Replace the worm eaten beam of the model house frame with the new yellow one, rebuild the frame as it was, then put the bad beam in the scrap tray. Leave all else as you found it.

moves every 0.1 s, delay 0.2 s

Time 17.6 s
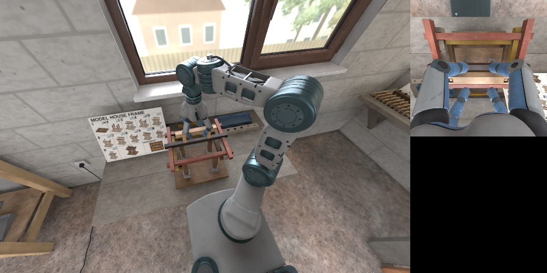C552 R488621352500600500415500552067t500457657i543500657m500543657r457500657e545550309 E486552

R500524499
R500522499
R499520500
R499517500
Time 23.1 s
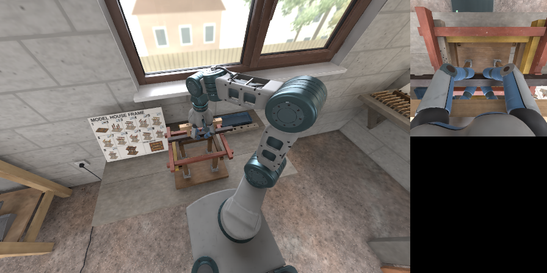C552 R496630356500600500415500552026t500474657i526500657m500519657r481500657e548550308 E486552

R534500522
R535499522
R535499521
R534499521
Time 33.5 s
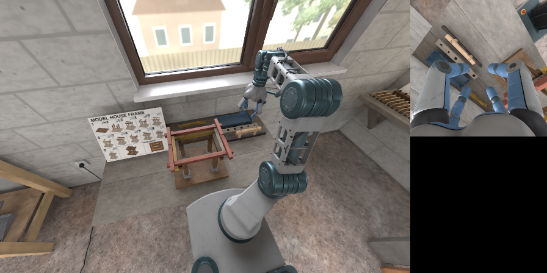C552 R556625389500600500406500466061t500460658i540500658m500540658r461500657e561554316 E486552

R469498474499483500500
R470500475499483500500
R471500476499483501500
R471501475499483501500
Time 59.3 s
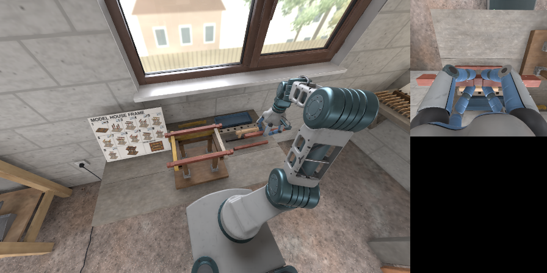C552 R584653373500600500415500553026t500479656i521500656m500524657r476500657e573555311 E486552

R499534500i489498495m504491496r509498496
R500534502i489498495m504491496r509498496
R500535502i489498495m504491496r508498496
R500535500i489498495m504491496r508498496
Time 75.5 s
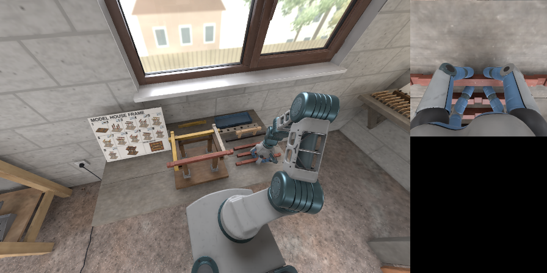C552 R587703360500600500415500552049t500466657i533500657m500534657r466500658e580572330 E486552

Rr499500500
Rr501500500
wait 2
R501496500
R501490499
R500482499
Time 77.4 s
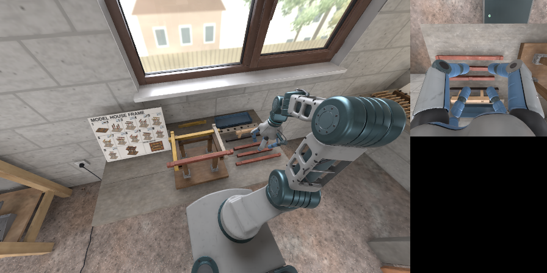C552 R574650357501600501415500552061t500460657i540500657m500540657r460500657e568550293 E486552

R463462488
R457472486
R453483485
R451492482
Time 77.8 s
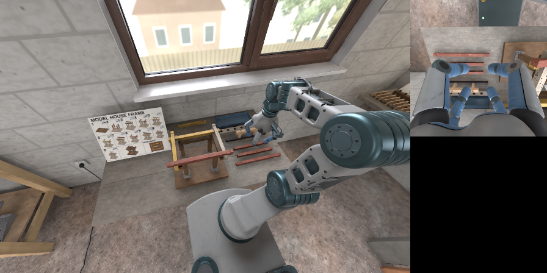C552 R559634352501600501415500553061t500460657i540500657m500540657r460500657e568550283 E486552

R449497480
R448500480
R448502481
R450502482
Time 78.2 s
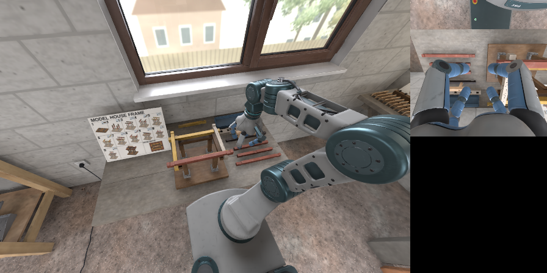C552 R538632344501600501415500552061t500460657i540500657m500540657r460500657e570551281 E486552

R451500483
R453499484
R456499486
R459499487
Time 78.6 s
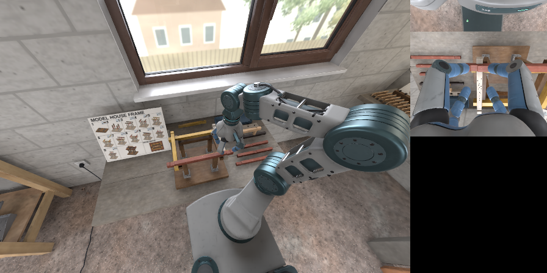C552 R517632337501600501415500552061t500460657i540500657m500540657r460500657e569552289 E486552

R461500488
R465503488
R470507489
R477511492
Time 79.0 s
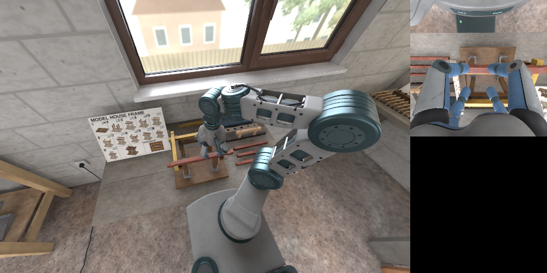C552 R501632332501600500415501553061t500460657i540500657m500540657r460500657e563551298 E486552

R483513494
R491516496
R498516498
R501514499
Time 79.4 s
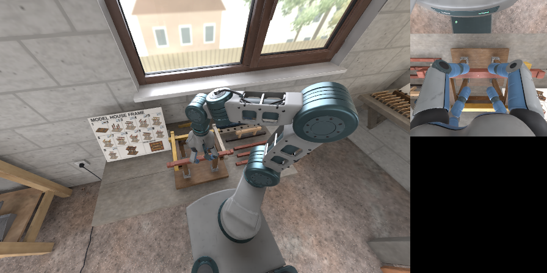C552 R494638329501600500415501552061t500460657i540500657m500540657r460500657e556550302 E486552

R501511499
R500508499
R500505500
hold
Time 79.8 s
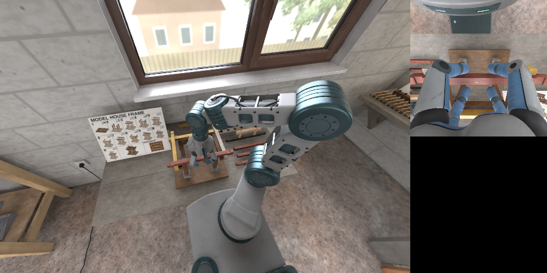C552 R494643329500600500415500552061t500460657i540500657m500540657r460500657e555550303 E486552

hold
R500500500
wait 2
Rt500505500i495500500m500496500r504500500
hold
Rt500505500i495500500m500496500r504500500
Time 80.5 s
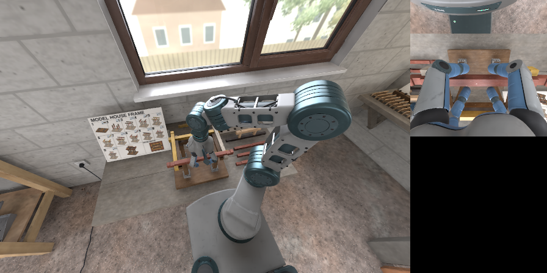C552 R494643329500600500415500552059t500461657i539500657m500539657r461500657e555550303 E486552

Rt500505500i495500500m500496500r504500500
Rt500505500i495500500m500496500r504500500
Rt500505500i495500500m500496500r504500500
Rt500505500i495500500m500496500r504500500
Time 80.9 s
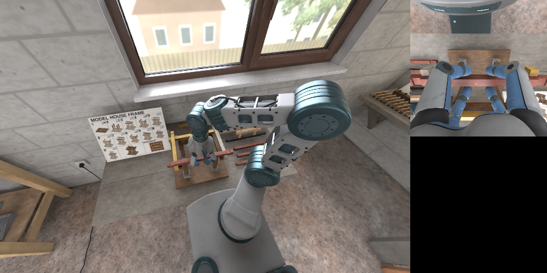C552 R494643329500600500415500552047t500468657i533500657m500534657r466500657e555550303 E486552

Rt500505500i495500500m500496500r504500500
Rt500505500i495500500m500496500r504500500
Rt500505500i495500500m500496500r504500500
Rt500505500i495500500m500496500r504500500
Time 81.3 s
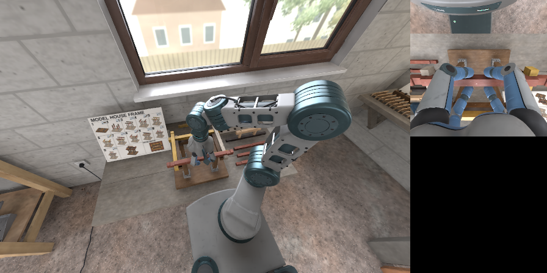C552 R494643329500600500415500552036t500474657i527500657m500529657r471500657e555550303 E486552

Rt500505500i495500500m500496500r504500500
Rt500499500i495500500m500501500r504500500
Rt500499500i498500500r499500500
Rt500504498i496500498m500495498r504500498
Rt500508497i492500496m500490497r509500496
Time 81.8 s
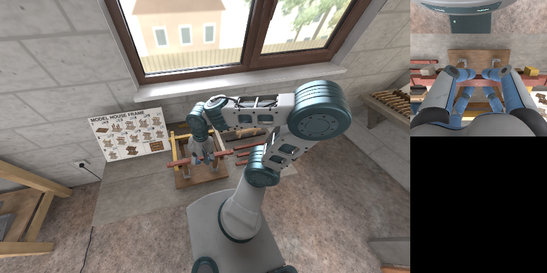C552 R494643329500600500415500552029t500479657i521500657m500527657r473500657e555550303 E486552

Rt500510496i488500494m500486495r513500495
Rt500508497r513500495
R500500500m500489495r512500495
hold
R500499501
R500498501
R500497501
R499496500
R499494500
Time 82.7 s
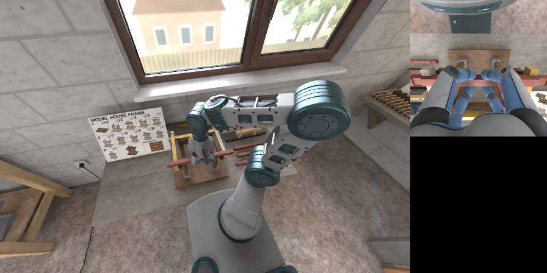C552 R494643329500600500415500552026t500480657i520500657m500525657r475500657e555550303 E486552

R499492499
R499490499
R499488500
R500487501
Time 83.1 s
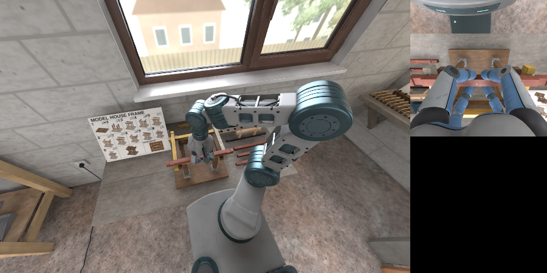C552 R493640329500600500415500552026t500480657i520500657m500525657r475500657e556550303 E486552

R503486502
R514488504
R528491507
R541496511
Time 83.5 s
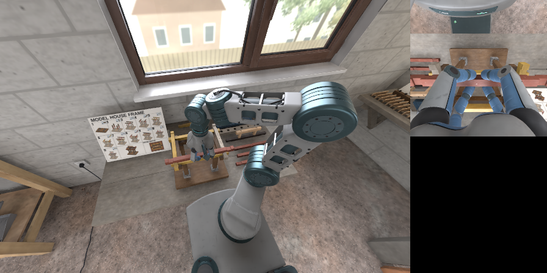C552 R494635329500600500415500552026t500480657i520500657m500525657r475500657e559551301 E486552

R548500513
R552500514
R553499513e515499469
R554498513
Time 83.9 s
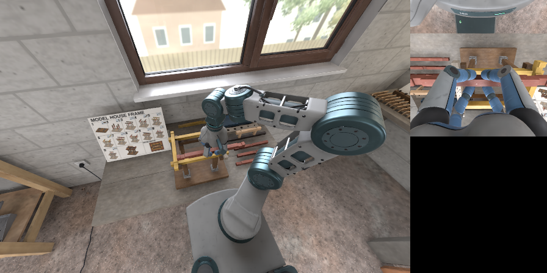C552 R512633334500600500415500552026t500480657i520500657m500525657r475500657e569552290 E486552

R553497513
R554497513e502501479
R554497513
R555499513
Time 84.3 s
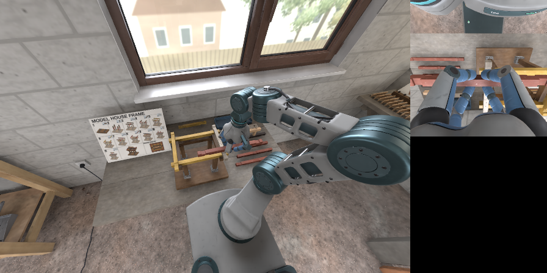C552 R535634340499600500415500552026t500480657i520500657m500525656r475500657e571553278 E486552

R554500515
R555502515
R556503513
R555505514
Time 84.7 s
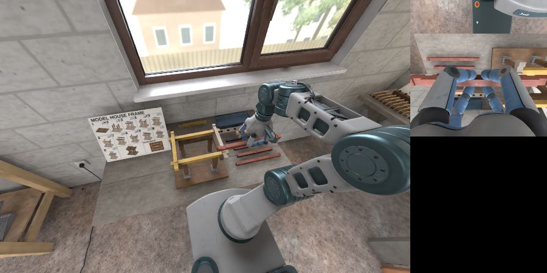C552 R558633345499600500415500552026t500480657i520500657m500525656r475500657e568551276 E486552

R553509514
R548520510
R539533505i491500496
R525545498e512504517
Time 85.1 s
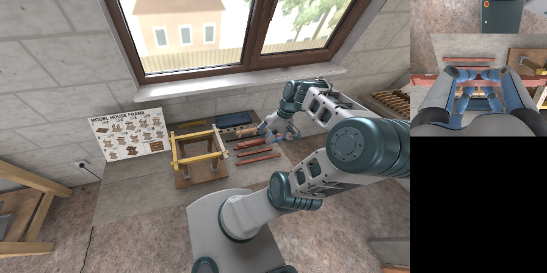C552 R581636350499600499415500552026t500480657i520500657m500525656r475500657e570550284 E486552

R512552493
R504554490
R501552491
R499549494
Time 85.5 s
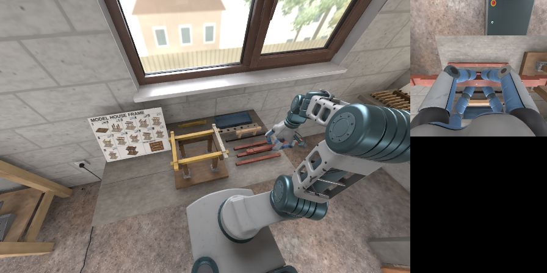C552 R591655349500600499415500552026t500480657i520500657m500525656r475500657e574552292 E486552

R498546496
R498543498
R498540499
R499536500
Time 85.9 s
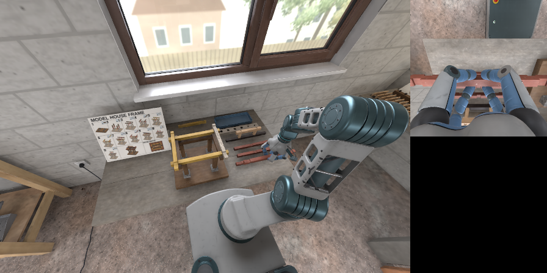C552 R591676346500600499415500552026t500480657i520500657m500525656r475500657e578556304 E486552

R500533501
R500528500
R500524500e506515515
R500520499
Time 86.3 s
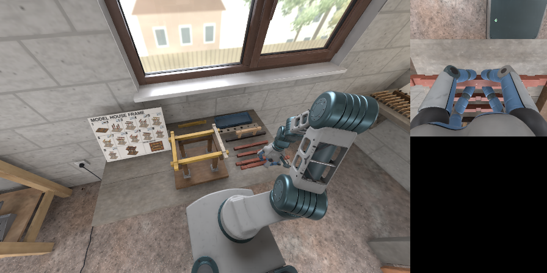C552 R591691346500600500415500552026t500480657i520500657m500525656r475500657e581562316 E486552

R500518499
R499515500
R499512500
R500507499
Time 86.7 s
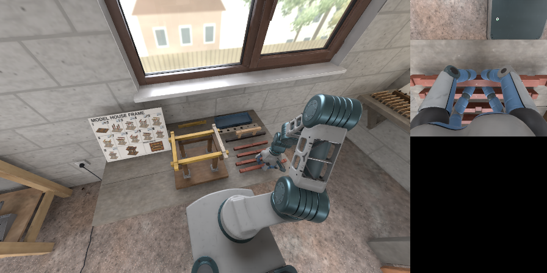C552 R591700346500600500415500552026t500480657i520500657m500525656r475500657e583568321 E486552

R500504499
hold
R500501499
Rm501489495
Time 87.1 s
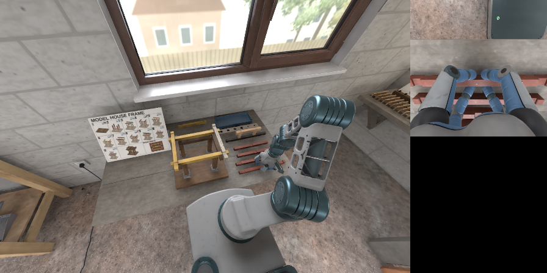C552 R591703346500600500415500552026t500480657i520500657m500525656r475500657e584570323 E486552

Rm501489496
Rm501489496
Rt500504498i496500498m501495498r505500498
Rt500501500i499500500m500500499r501500500
Rt500498500i502500500m500502500r498500500
Rt500496500i504500500m500504500r496500500
Rt500487500i512500500m500511500r489500500
Rt500481500i520500500m500519500r482500500
Ri515500500m500514500r486500500
Rt500493500i508500500m500504500r496500500
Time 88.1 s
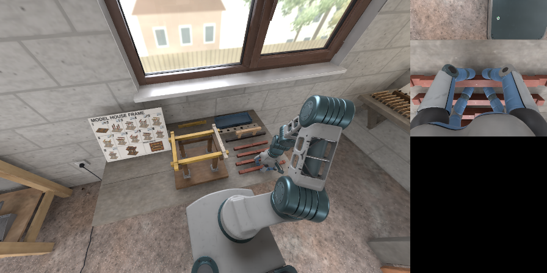C552 R591703346500600500415500552043t500471657i528500657m500533657r467500657e584570323 E486552

hold
hold
hold
hold
R500496501
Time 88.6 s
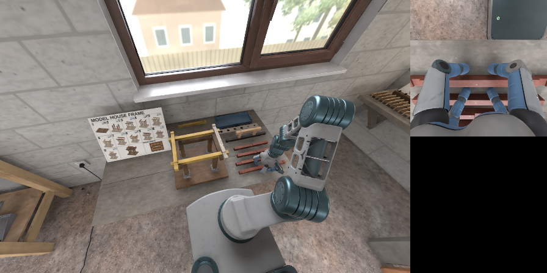C552 R591703346500600500415500552061t500460657i539500657m500540657r460500657e584570323 E486552

R500492501
R500487501
R500483501
R500476502
R499471503
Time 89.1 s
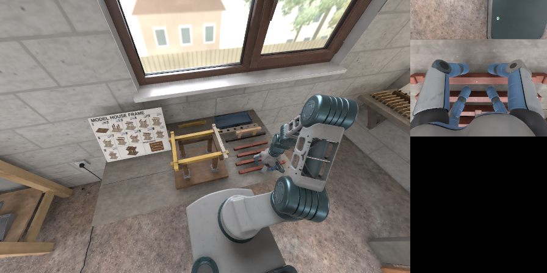C552 R591699346500600500415500552061t500460657i539500657m500540657r460500657e583566319 E486552

R498468502500499500500
R496467501500497500500
R493467501499492500500
R491468503499486500500
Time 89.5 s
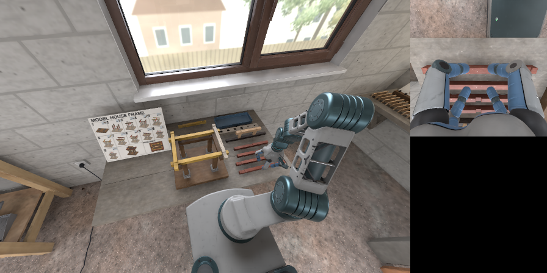C552 R590687347500600501414500551061t500460657i539500657m500540657r460500657e579559309 E486552

R489470504499483501500
R487470506500483501500
R484470506500483500500
R482470506500483500500
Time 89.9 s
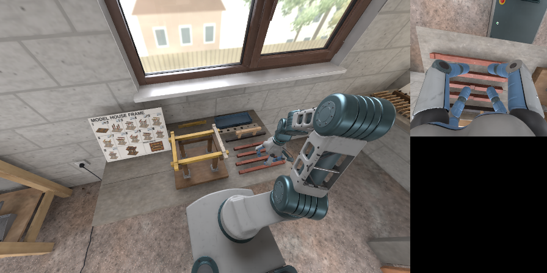C552 R586673348500600500406500534061t500460657i539500657m500540657r460500657e575554300 E486552

R480471506499483500500
R480471506499484500500
R479472507500484500500
R479473507500484501500
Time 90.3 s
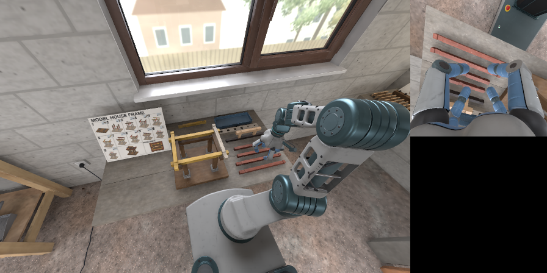C552 R579660350501600500400501510061t500460657i539500657m500540657r460500657e571551293 E486552

R479473506499483501500
R478473506499483500500
R477474504500484500500
R475476504500484500500
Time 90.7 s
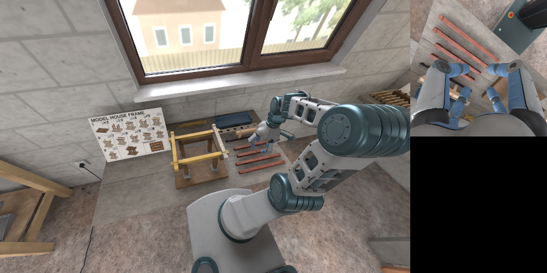C552 R570649353500600500401500485061t500460657i539500657m500540657r460500657e569550289 E486552

R474480505500483500500
R471483506499483500500
R469487505499484501500
R467491504500484501500
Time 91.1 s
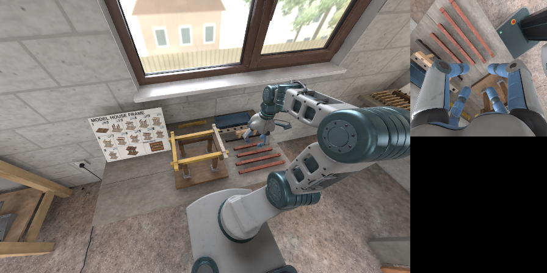C552 R559639355501600501408501461061t500460657i539500657m500540657r460500657e567550288 E486552

R466495503500484500500
R465498502500483500500
R465500501500483500500
R465500500500484501500
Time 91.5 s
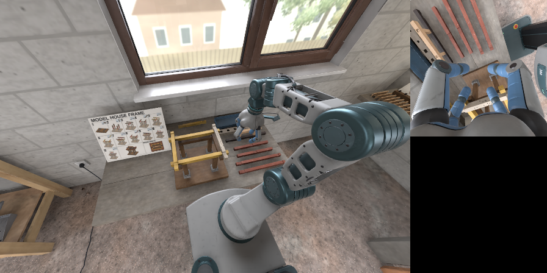C552 R545635357501600500420501441061t500460657i539500657m500540657r460500657e565550291 E486552

R467500500500485501500
R469501501500485500500
R471503502500486500500
R473505501500488500500
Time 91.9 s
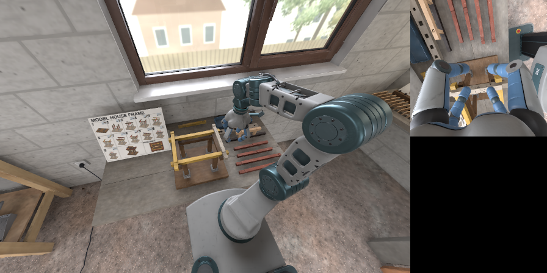C552 R531635357500600500436500423061t500460657i539500657m500540657r460500657e562550296 E486552

R478507501500493500500
R482509501500497501500
R487512501
R493515500
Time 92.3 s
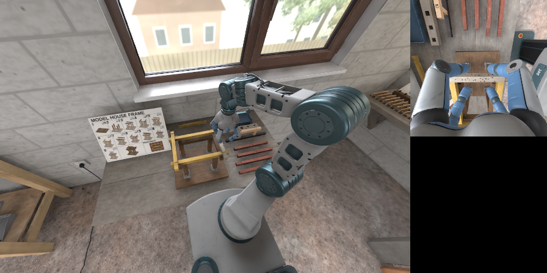C552 R520638358501600500447501415061t500460657i539500657m500540657r460500657e557550301 E486552

R496515501
R498513502500500500500
R500510501
R501508501e500504502
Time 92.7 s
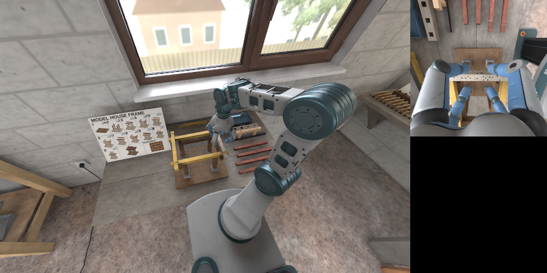C552 R517644358500600500448500415061t500460657i539500657m500540657r460500657e555550304 E486552

R501505501
R501503500
R500501500
hold
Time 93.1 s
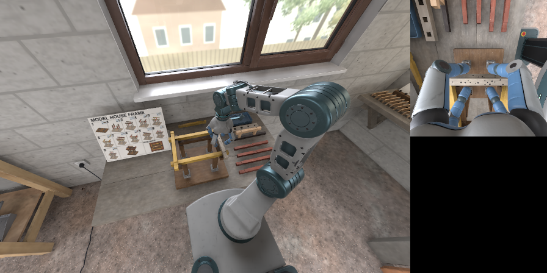C552 R517646359500600500448500415061t500460657i539500657m500540657r460500657e555551305 E486552

hold
Rt500504500i496500500m500497500r504500500
Rm500497500
Rt500504500m500497500r504500500
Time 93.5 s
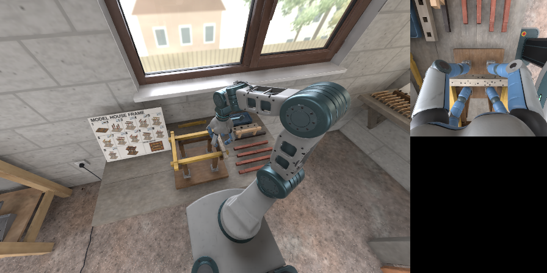C552 R517647358500600500448500415061t500460657i539500657m500540657r460500657e555551305 E486552

Rt500504500i496500500m500497500r504500500
Rt500504500m500497500r504500500
Rt500504500i496500500m500497500r504500500
Rt500504500i496500500m500497501r504500500
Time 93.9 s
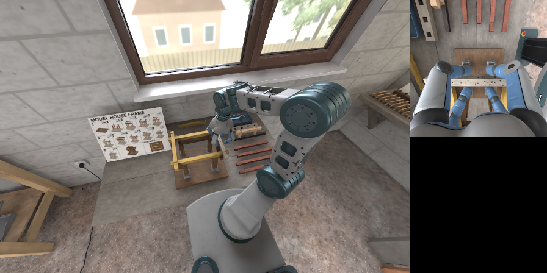C552 R517647358500600500448500415050t500467657i534500657m500536657r466500657e555551305 E486552

Rt500504500m500497501r504500500
Rt500504500i496500500m500497500r504500500
Rt500504500i496500500m500495500r504500500
Rt500504500m500495500r504500500
Rt500504500i496500500r504500500
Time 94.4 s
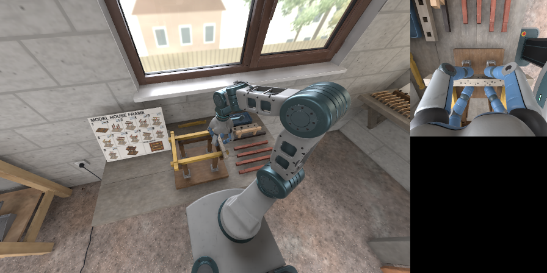C552 R517647358500600500448500415039t500473657i529500657m500531657r472500657e555551305 E486552

Rt500504500i496500500m500496500r504500500
Rt500502500m500495500r504500500
Rt500499500i496500500r499500500
Ri496500500m500498500
Rt500503499i498500499m500497499r505500498
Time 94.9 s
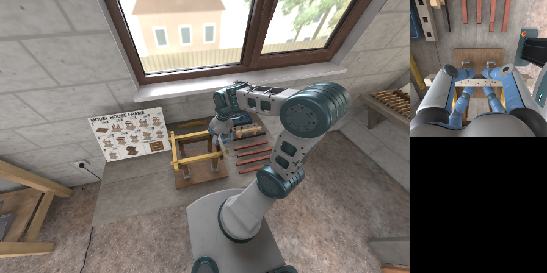C552 R517646358500600500448500415031t500475658i524500657m500525658r474500658e555551305 E486552

Rt500507498i493500497m500492497r510500497
Rt500509496i489500494m500488494r514500494
Rr512500495
R500499500
R500497499
R500496499i490500496
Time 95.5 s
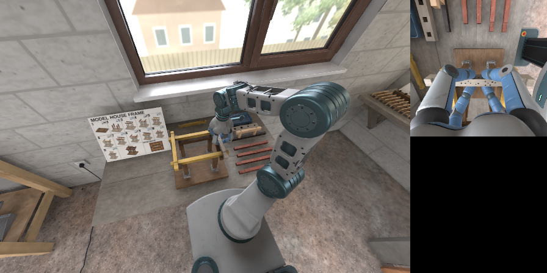C552 R517647358500600500448500415026t500478656i522500656m500523657r477500657e555551305 E486552

R500496500
R500494500
R500492500
R500490500
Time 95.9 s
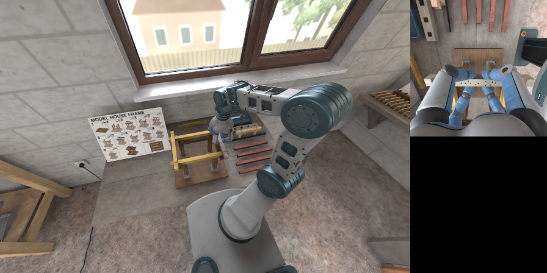C552 R517645358500600500448500415027t500478656i522500656m500523656r477500657e555551304 E486552

R500489501
R500489501
R501491500
R507492500500503500500
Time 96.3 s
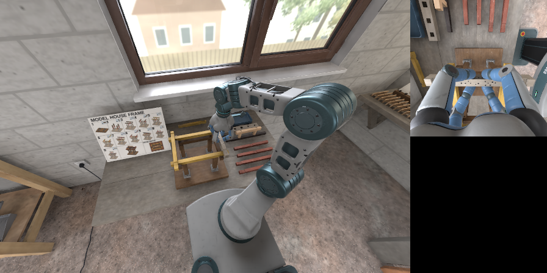C552 R517640359500600500448500415026t500478656i522500656m500523656r477500657e556551303 E486552

R515492501500506500500
R524494500500510500500
R530496499500514500500m501490496r512500495
R532498499500517500500
